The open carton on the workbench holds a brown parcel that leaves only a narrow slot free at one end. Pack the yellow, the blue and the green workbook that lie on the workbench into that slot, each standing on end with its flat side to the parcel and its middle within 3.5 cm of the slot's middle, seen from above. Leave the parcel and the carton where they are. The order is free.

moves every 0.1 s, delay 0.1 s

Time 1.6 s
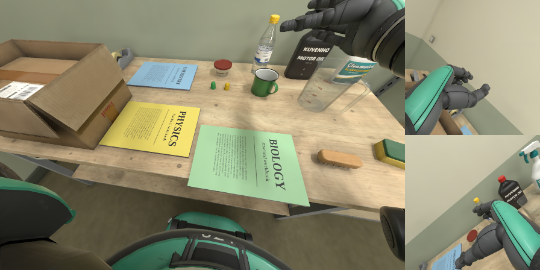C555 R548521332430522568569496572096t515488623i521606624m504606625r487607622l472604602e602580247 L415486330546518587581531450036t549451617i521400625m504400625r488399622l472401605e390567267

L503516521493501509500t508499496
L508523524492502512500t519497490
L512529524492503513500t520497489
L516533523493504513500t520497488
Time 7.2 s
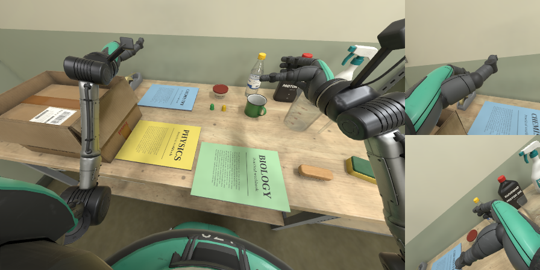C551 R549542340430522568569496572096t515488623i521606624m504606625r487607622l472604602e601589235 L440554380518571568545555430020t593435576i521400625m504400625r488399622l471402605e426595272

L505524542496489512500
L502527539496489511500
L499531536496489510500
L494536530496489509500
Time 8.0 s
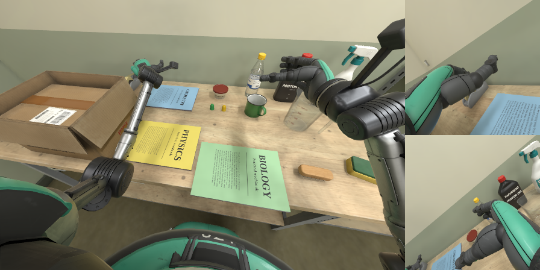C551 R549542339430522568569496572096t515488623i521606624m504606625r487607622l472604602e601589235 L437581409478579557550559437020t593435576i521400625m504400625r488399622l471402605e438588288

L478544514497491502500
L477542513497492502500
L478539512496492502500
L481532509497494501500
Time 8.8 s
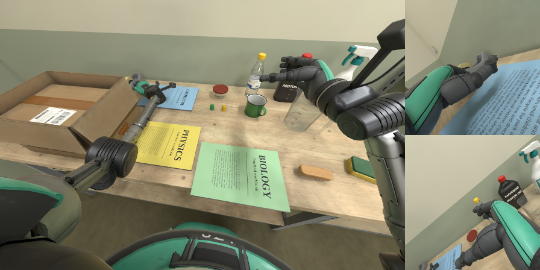C551 R549542340430522568569496572096t515488623i521606624m504606625r487607622l472604602e601589235 L422610418463582544558558442020t593435576i521400625m504400625r488399622l471402605e442579297

hold
hold
L500505500
L500511499
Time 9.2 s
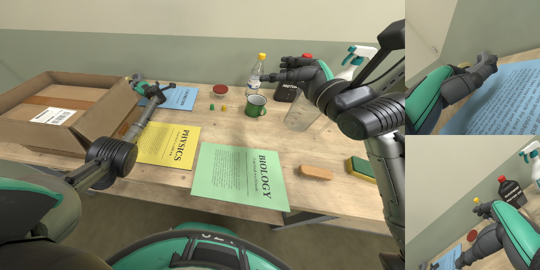C551 R549542340430522568569496572096t515488623i521606624m504606625r487607622l472604602e601589235 L422610418463582544558558443020t593435576i521400625m504400625r488399622l471402605e442579297

L500514499
L500514499
L500511500
L500509500
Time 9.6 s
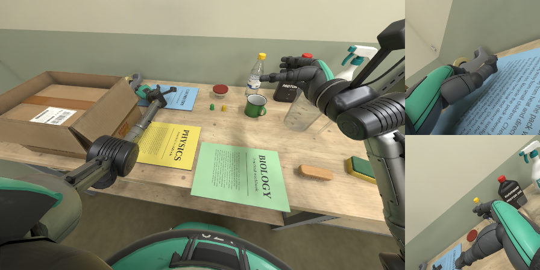C551 R549542340430522568569496572096t515488623i521606624m504606625r487607622l472604602e601589235 L422616417463582544558558442020t593435576i521400625m504400625r488399622l471402605e443578297

L500506500
L500505500
Li500501500m500502500
Li500502500
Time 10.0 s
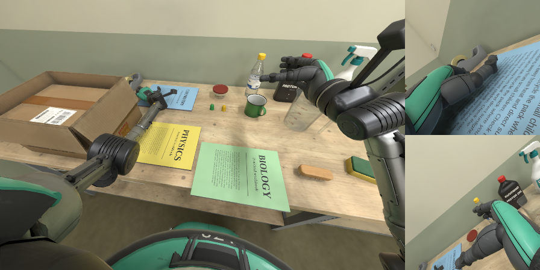C551 R549542340430522568569496572096t515488623i521606624m504606625r487607622l472604602e600590235 L422618418462581545558558443021t593435576i521399625m504398625r488399622l471402605e443577298

Li500503501m500505501
Li500504501m500506501
L500503499i500504501m500507501
L504502499i500504501m500508501
L509501498
L515500495499500499500m501508501
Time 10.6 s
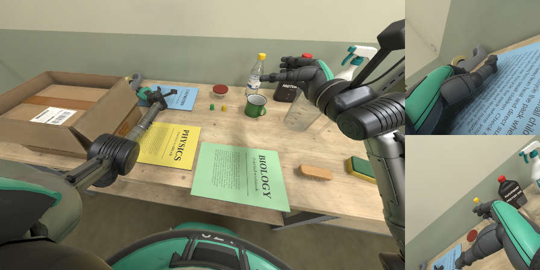C551 R549542340430522568569496572096t515488623i521606624m504606625r487607622l472604602e601589235 L422618418462581545558558443019t593435576i521401625m504400625r488399622l471402605e444577298

L520500491i500502500
L526501487498501498500i500501500m501504500
L529501484497502498500i500499499m501502499
L530501482498502498500i500497500m500500499e503516485
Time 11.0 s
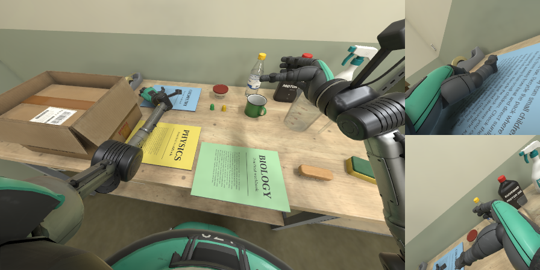C551 R549542340430522568569496572096t515488623i521606624m504606625r487607622l472604602e601589235 L430617414463582544558557442018t593435576i521402626m505402626r488399622l471402605e446582295

L529500483498501498500i501497500m499498499e498512488
L525500486498501498500m498497499e495507493
L519500489i502503501m498497500e494504496
L513499492499501499500i502503501m499499501e495501498
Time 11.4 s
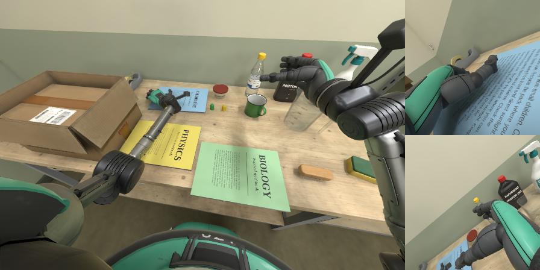C551 R549542339430522568569496572096t515488623i521606624m504606625r487607622l472604602e601589235 L441617407466584543558555440022t593435576i521396625m504400624r488399622l471402605e445587290

L507498495i501501500m501501501e495500499
L502493499i500500499
L499488502499501500500i499499499
L501483506499504500500i498503500m500501500
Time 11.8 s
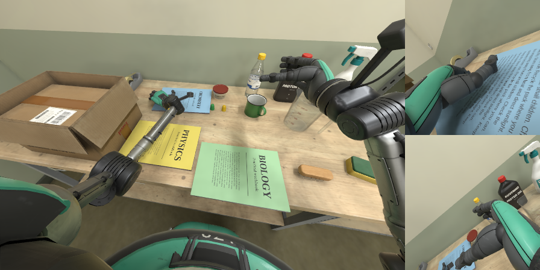C551 R549542340430522568569496572096t515488623i521606624m504606625r487607622l472604602e601589235 L445616405467584542558553439022t593435576i522397625m504399625r488399622l471402605e443587289

L505484508500508500500i499503501
L513488511500513500500
L521493512499517500500
L525496514499519499500
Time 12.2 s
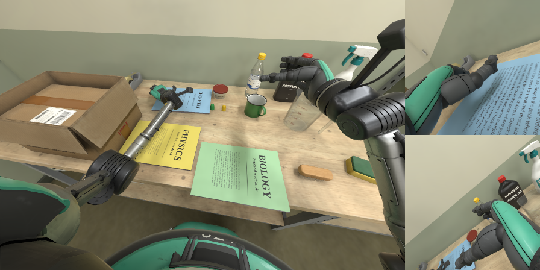C551 R549542340430522568569496572096t515488623i521606624m504606625r487607622l472604602e601589235 L447610408472585545551553432020t593435576i521399625m504400625r488399622l471402605e442586290

L525497515500519499500
L525498516500519499500
L526499516500520499500
L526499516499520500500
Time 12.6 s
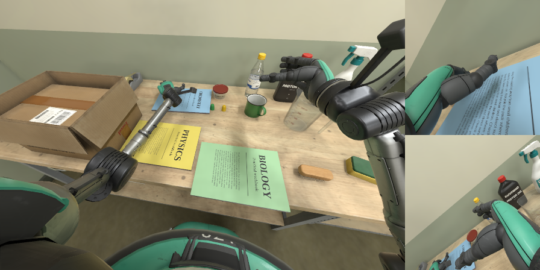C551 R549542340430522568569496572096t515488623i521606624m504606625r487607622l472604602e601589235 L458609415485585550531552420020t593435576i521400625m504400625r488399622l471402605e441584292

L525499515499519500500
L524499515499518499500
L521500514499518498500
L517499513500517498500
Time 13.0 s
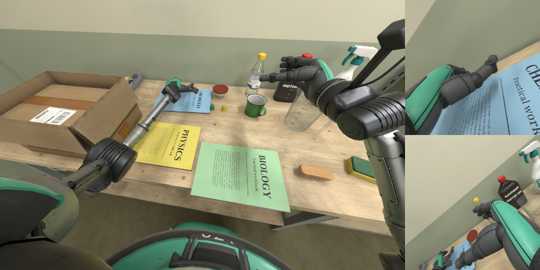C551 R549542340430522568569496572096t515488623i521606624m504606625r487607622l472604602e601589235 L470609421499586551508551414020t593435576i521400625m504400625r488399622l471402605e441579296

L512499510500514499500
L506499506500508499500
hold
hold
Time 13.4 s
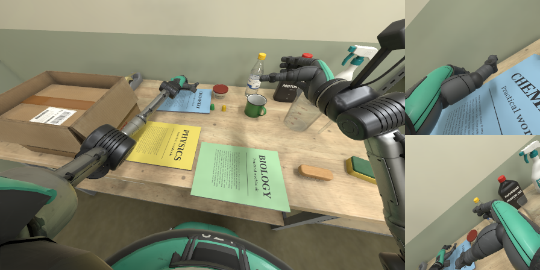C551 R549542340430522568569496572096t515488623i521606624m504606625r487607622l472604602e601589235 L476609426510586550492550414020t593435576i521400625m504400625r488399622l471402605e441573301

L500500499500500500500
L501501500
L505506501500497500500
L509511501500495500500
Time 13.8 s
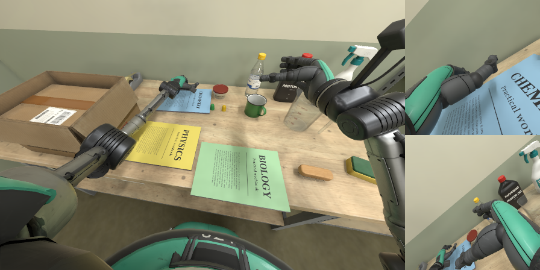C551 R549542340430522568569496572096t515488623i521606624m504606625r487607622l472604602e601589235 L476609426510586550492550414020t593435576i521400625m504400625r488399622l471402605e441573301

L511515501500494500500
L509514501500495500500
L506511498500497500500
L501508494
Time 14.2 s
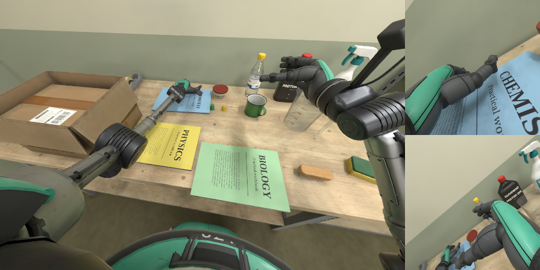C551 R549542340430522568569496572096t515488623i521606624m504606625r487607622l472604602e600589235 L480615426506586550499550414020t593435576i521400625m504400625r488399622l471402605e449573301

L498505485500499501500
L496502475500498500500e477527479
L495501465500497500500
L493501459500496500500i500502500m501502500r500503500
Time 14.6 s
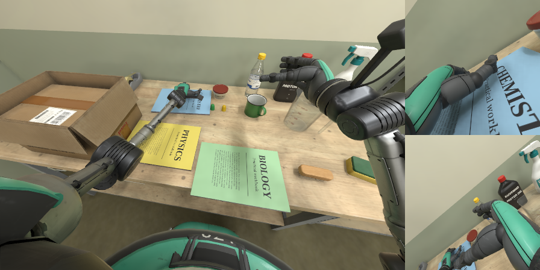C551 R549542340430522568569496572096t515488623i521606624m504606625r487607622l472604602e601589235 L479616419505586550501550414021t593435576i521399625m504399625r487398621l471402605e445579296

L493501456500496500500i500503501m501503500r500505501
L493501455499496500500i500504501m501503500r500507501
L493501456499496500500i500504502m500503501r500507501
L492502456499496500500i499504502m499502501r500508501
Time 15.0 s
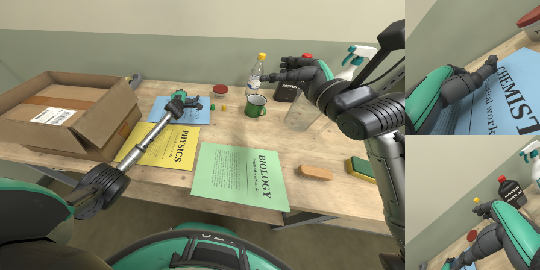C551 R549542340430522568569496572096t515488623i521606624m504606625r487607622l472604602e601589235 L476616401502586551505551414019t593435576i521401626m505401625r488399621l471402605e435591282

L493502457499496500500m498501501e483514468
L493502459499496501500i499498499m498500500r499507501e484511470
L495503466499497501500i500494498m498499500r499505501e489508475
L496503475499497500500m500498499r499504501e493505482
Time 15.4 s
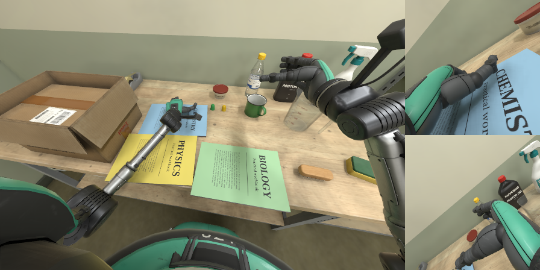C551 R549542340430522568569496572096t515488623i521606624m504606625r487607622l472604602e601589235 L473616384500586551509551415019t593435576i520401626m503401626r487401622l471402605e428597269

L498502487i501494498m501498499r500502501e497503490
L499502495i501494498m502499499
Li501494498m501500500r500502500
Lm500501500r500503500
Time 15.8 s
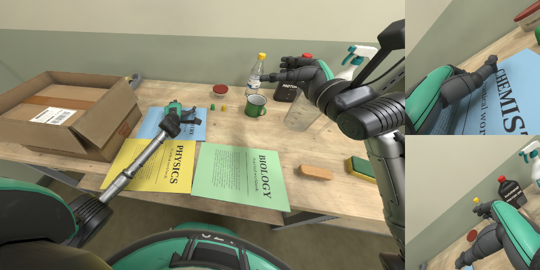C551 R549542340430522568569496572096t515488623i521606624m504606625r487607622l472604602e601589235 L472617380499586551511551415022t593435576i521397625m504399625r487399622l471402605e426599264

L500501498i500497499r500504500
L498501494501502500500m500502501r500505500
L495502489502504500500i500499500m500504501r500506500
L492502483503505500500i500501500m501505501r500509501
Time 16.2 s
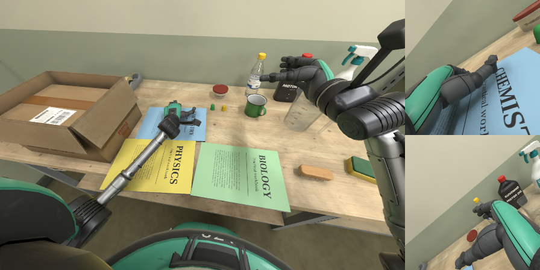C551 R549542339430522568569496572096t515488623i521606624m504606625r487607622l472604602e600589235 L472617378499586552509551415024t593435576i521393624m504398625r488398621l471402605e425599263

L491503479504506500500m501507501r499508502
L492503479504506500500i500504501m500507501r499509502
L494503483503505500500i500505501m499507500r500508502
L496501488502504500500r501508502
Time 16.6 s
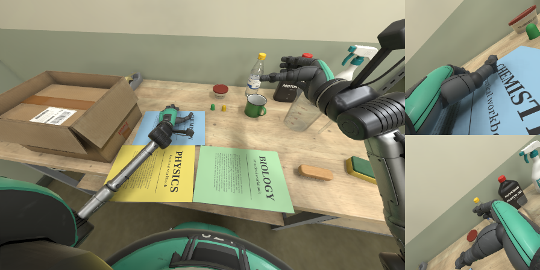C551 R549542340430522568569496572096t515488623i521606624m504606625r487607622l472604602e601589235 L469617371504582556502556417021t593435576i521397625m505401626r486401622l471402605e418598255

L498498493m499505499r502506502
L500491497501501499500i500503501m499502500r502504501
L501482497i500502500m499498499r502500500
L504475489506501498500i500501500m499494499r502496498
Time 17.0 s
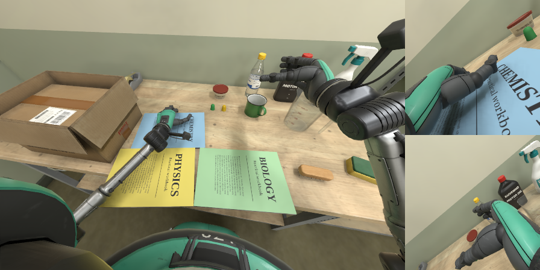C551 R549542339430522568569496572096t515488623i521606624m504606625r487607622l472604602e601589235 L468615369506581558499558418017t593435576i521401626m503404625r488405623l471402605e414597252

L507474478510502497500i500499500m500495500r500495498e496501478
L509476469514502496500m501498501r499497499e499503465
L508476465516503495500e504504455
L505478462516504495500m501501500r499500500
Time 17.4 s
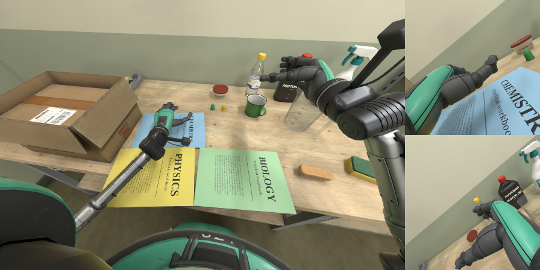C551 R549542340430522568569496572096t515488623i521606624m504606625r487607622l472604602e601589235 L471604360511571569500570428020t593435576i521400626m503399625r488400621l471402605e413597244

L500478462516504495500r499500500
L494476462516506495500
L490476462515508495500e531492435
L488482466510510497500e546491439
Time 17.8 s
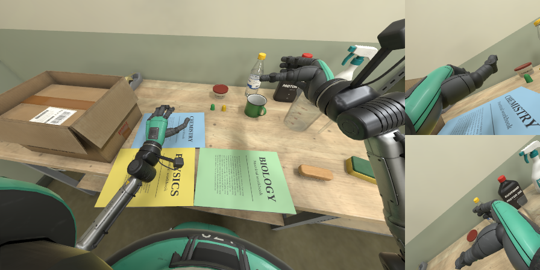C551 R549542340430522568569496572096t515488623i521606624m504606625r487607622l472604602e601589235 L470593344521553582501584446020t593435576i521400626m504400625r487400622l471402605e418597221

L487491470504511499500e561492449
L482497470501510500500e547487459
L475500466501509500500e516480466
L469502463501508500500e494473468
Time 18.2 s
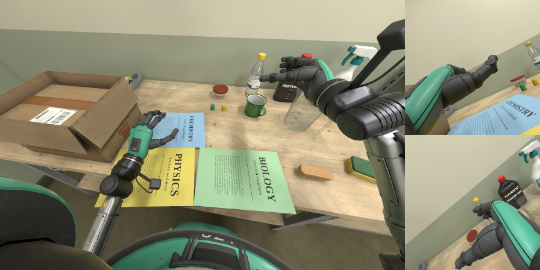C551 R549542340430522568569496572096t515488623i521606624m504606625r487607622l472604602e600590235 L464590331534547581495587452020t593435576i521400626m504400625r487400622l471402605e436593199

L464504462500507501500e493472470
L461503463500505501500e499473473
L460504463500504501500e497472475
L460505463500504501500
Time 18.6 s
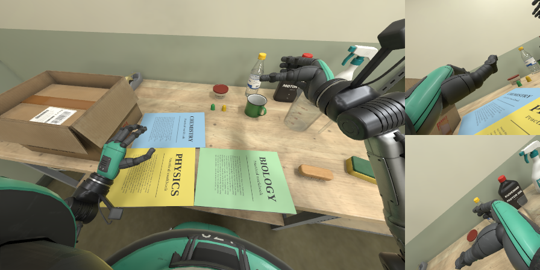C551 R549542339430522568569496572096t515488623i521606624m504606625r487607622l472604602e601589235 L449591315540548578489587452020t593435576i521400626m504400625r487400622l471402605e436581186

L459505463500504501500e496476484
L458505463501504500500e496480487
L458504464501504500500e496484490
L462504468
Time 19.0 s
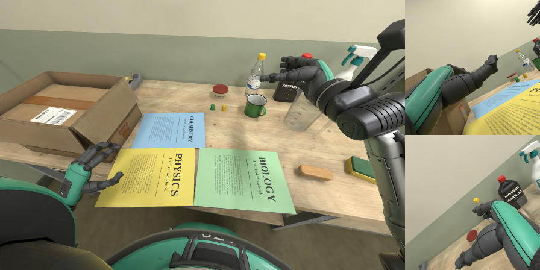C551 R549542340430522568569496572096t515488623i521606624m504606625r487607622l472604602e601589235 L432593299544548576485587454020t593435576i521400626m504400625r487400622l471402605e434571179

L469503474500502500500
L480502483
L491501493500501500500
L497500499
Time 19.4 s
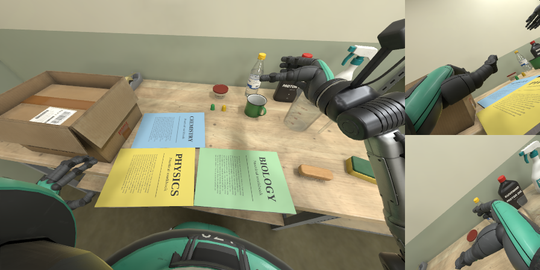C551 R549542340430522568569496572096t515488623i521606624m504606625r487607622l472604602e601589235 L422594290546548575484587454020t593435576i521400626m504400625r487400622l471402605e433567177

hold
Lt500502502m500501500r500501500l501499500
L498501500502502499500t493521521i500505500m500506500r500506500l501503502
L493503500506505498500t475538537i500511500m500512500r500512500l501508504
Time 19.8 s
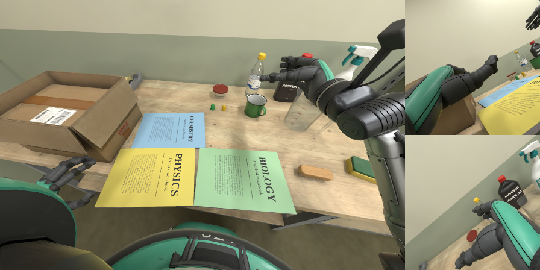C551 R549542340430522568569496572096t515488623i521606624m504606625r487607622l472604602e601589235 L421594290546548575484588454021t593436578i521401626m504400625r487400622l471401605e432567177

L489505501510508497500t448544541i500511500m500512500r500512500l501507503
L486506501512511496500t429536527i500510500m500512500r500512500l501508502
L485507501512512495500t446522511i500511500m500512500r500512500l500506501
L485507502512512495500t472522501i500510499m500512500r500511500l500508501
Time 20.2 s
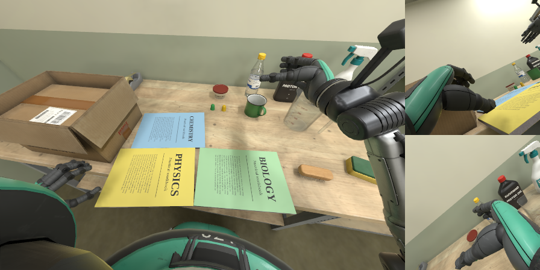C551 R549542340430522568569496572096t515488623i521606624m504606625r487607622l472604602e601589235 L417596290558534574483594470056t531486625i521415626m504416625r487416622l472412609e426574183

L489511502510510496500t492516499i500509499m500505500r500505500l501510500
L492517501507507498500i500505500m500504500r500503500l501505500
L496524500504504499500t500494500i500501500m500500499l501504500
L499528500t500479500i500505499m500503499l500502500
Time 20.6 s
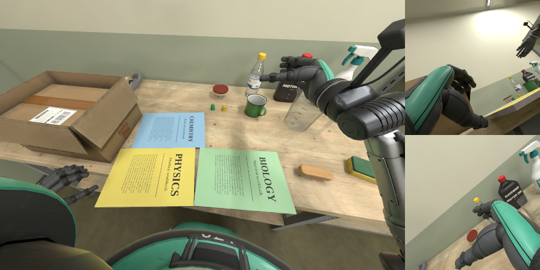C551 R549542339430522568569496572096t515488623i521606624m504606625r487607622l472604602e601589235 L413601290568521570485598485063t515503624i521425625m504424625r487424622l472421609e419582193

L505526501t500495500i500501500m500501500r500501500
L512519502t500497500
L519511503t500497500
L523505504t500489499e504498495
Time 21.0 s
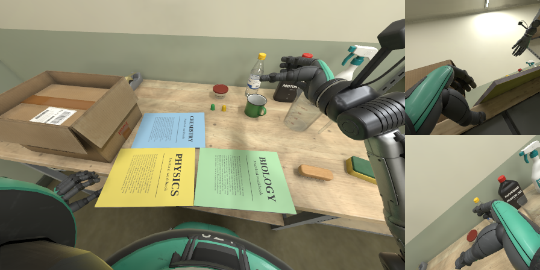C551 R549542340430522568569496572096t515488623i521606624m504606625r487607622l472604602e601589235 L416611290569520569486598486051t515492625i521426625m504426625r487425622l472423609e419586198

L525502504t500489499i500505499m500503499e502495493
L523501503t501478496i500512498m500506499e501495493
L518501502t500499500i500499500m500499500e499495495
L513500502t500503501m500497501e496495497
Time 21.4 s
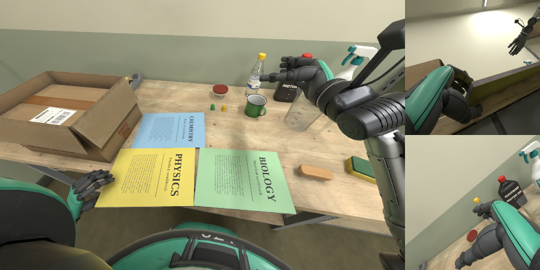C551 R549542340430522568569496572096t515488623i521606624m504606625r487607622l472604602e601589235 L426612292569521569485598485027t516473623i521434624m504430624r487425622l472423609e420585196

L507499502e497496498
Le499499499
L500500500
L500500500
Rt504500500i500499500m500499500r500499500l500499500
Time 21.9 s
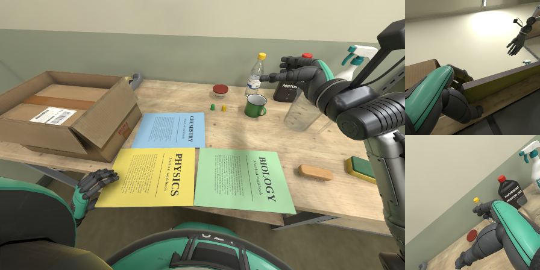C551 R549542340430522568569496572096t515488623i521606624m504606625r487607622l472604602e601589235 L428612293569521569485598485040t515480624i521426625m504426625r487425622l472423609e419583195

Rt518509501m500494500r500495500l500496502
Rt517518502i500498500l500496502
Rt513533503i500495501r500496500l501496503
Rt507533500i500496501r500498500
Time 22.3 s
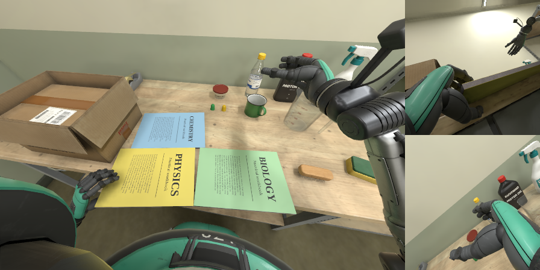C551 R549542340430522568569496572087t531501625i521603624m504601625r488602622l472601604e601589235 L428612293569521569485598485040t515480624i521426625m504426625r487425622l472423609e419583195

Rt505533497l500499500
Rt505530493l499501499
Rt505521494
Rt505511495
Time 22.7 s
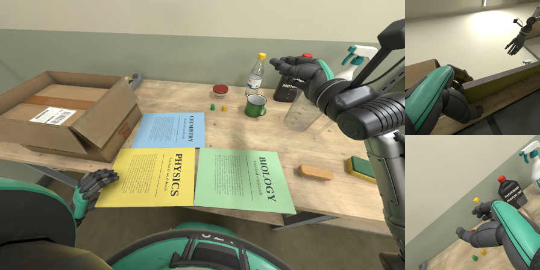C551 R549542340430522568569496572044t538542622i521600625m504600625r488601622l473596606e601589235 L428612293569521569485598485040t515480624i521426625m504426625r487425622l472423609e419583195

Rt504504498
Rt504501499
Rt504501499
Rt504500499
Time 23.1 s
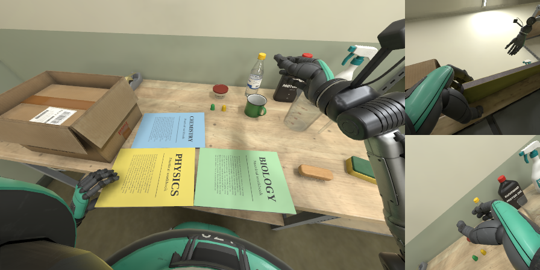C551 R549542340430522568569496572037t544548619i521600625m504600625r488601622l473596606e601589235 L428612293569521569485598485040t515480624i521426625m504426625r487425622l472423609e419583195

Rt504500499 Lt500499500r500501500
Rt504500498 Lt500495500i500504500m500505500r500505500l500505500
Rt504500498
Rt504500498 Lt500495500m500505500r500505500l500505500
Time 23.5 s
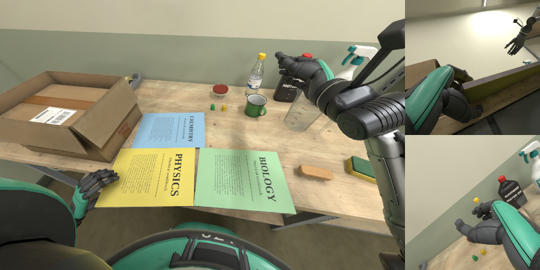C551 R549542340430522568569496572036t549549617i521600625m504600625r488601622l473596606e601589235 L428612293569521569485598485035t515478624i521428625m504428625r487428622l472426609e419583195

Rt505501498 Lt500496500i500504500m500505500r500505500l500505500
Rt512502495 Lt500496500m500505500r500505500l500505500
Rt519504489l500501500 Lt500496500i500504500m500505500r500505500l500505500
Rt520503489 Lt500496500i500504500m500505500r500505500l500505500
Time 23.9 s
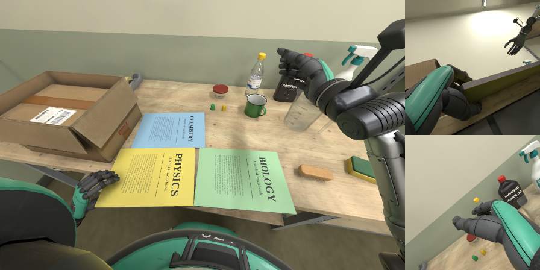C551 R549542340430522568569496572035t560550612i521600625m504600625r488601622l472600605e601589235 L428612293569521569485598485024t515473624i521433625m504435625r487434622l472432609e419583195

Rt519503487 Lt500496500i500504500m500505500r500505500l500505500
Rt517505485 Lt499496500i500504500m500505500r500505500l501505500
Rt516505483 Lt499496500i500504500m500505500r500505500l501505500
Rt513506484 Lt500495500i500504500m500505500r500505500l500505500
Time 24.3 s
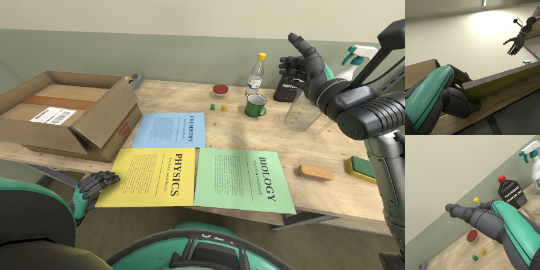C551 R549542340430522568569496572030t585555595i521600625m504600625r488601622l471598605e601589235 L428612293569521569485598485014t515468624i521438625m504441625r487440622l472439609e419583195

Rt507505487 Lt500495500i500504500m500505500r500505500l500505500
Rt503506490 Lt500501500i500504501m500500499r500503500l500505500
Rt500505494 Li500504500r500500499l500505500
L501497501500500501500i500506500
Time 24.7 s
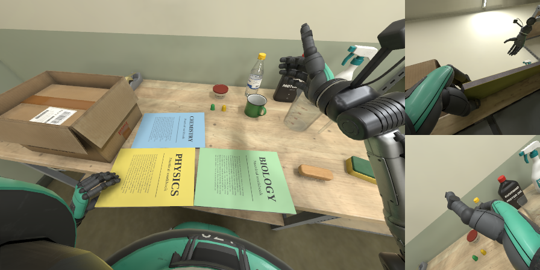C551 R549542340430522568569496572022t595563578i521600625m504600625r488601622l471598605e601589235 L428612293569520569485598486009t515466625i521442626m504442626r487444622l472445609e419584195

Rt499502499 L502492503500501503500t500497499i500502499m500501500r500502499l500501500
L503483506501503506500t502482494i499507497m500504499
L504475508502504509500t504469487i499512494m500508497r501503499
R501500500500498498500t499501500 L506468510503505512500t505464483i499516493m500509496r501504499
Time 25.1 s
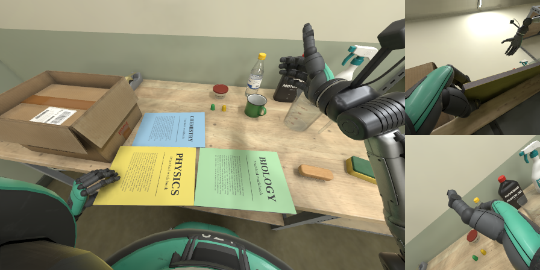C551 R549542340430522568569496572020t594566576i521600625m504600625r488601622l471598605e601589235 L429607294570524568479597487006t515465624i521445625m504444625r487445621l472447609e418582194

R502501500501496496500 L507463511504506514500t504469486i499515494m500507497
R503501500502493493500t499501500 L507460511505506515500t504467483i499517492m501508496r500504498
R503501500502489490500t499501500 L507460510505506515500t504467484r500505498
R504501499502487488500 L508460509505506515500i497517492e488492503
